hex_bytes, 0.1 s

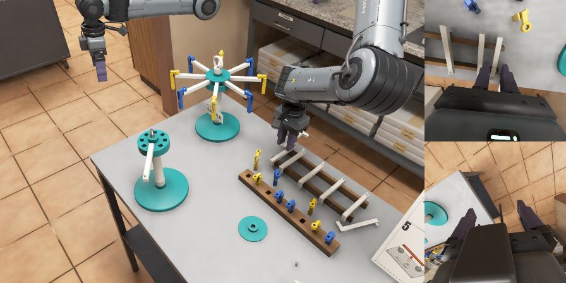R -371 570 962, -9 100 -3, -39 0 92, 94. L 227 716 763, -1 100 0, -63 -1 77, 26. Base. Camera 1594, 0 68 73, 100 0 0

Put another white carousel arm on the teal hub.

8008008008008008000007FE7F781E800800800B98800800800
